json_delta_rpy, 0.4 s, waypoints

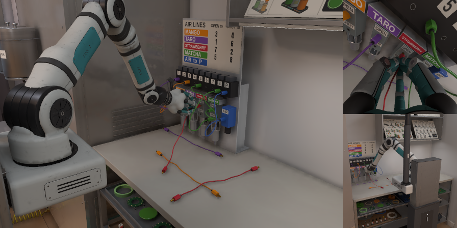R 755 298 191, 92 3 -38, -9 -95 -29, 5, tips 0 -12 149, 10 -3 148, 4 7 146, -7 10 148, -9 -4 147. Base. Camera -85 -710 594, 55 77 -32, 81 -58 0

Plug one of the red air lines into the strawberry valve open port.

{"arm": {"position": {"x": 3.8, "y": -0.5, "z": 0.5}, "rotation": {"roll": 0.1, "pitch": -0.1, "yaw": 0.0}, "grip": 0.00, "thumb": {"thumb_x": 0.0, "thumb_y": 3.5, "thumb_z": -1.9}, "index": {"index_x": -5.6, "index_y": 2.3, "index_z": -3.1}, "middle": {"middle_x": -1.2, "middle_y": -3.3, "middle_z": -2.0}, "ring": {"ring_x": 4.3, "ring_y": -6.4, "ring_z": -3.4}, "little": {"little_x": 5.2, "little_y": 2.6, "little_z": -3.1}}}
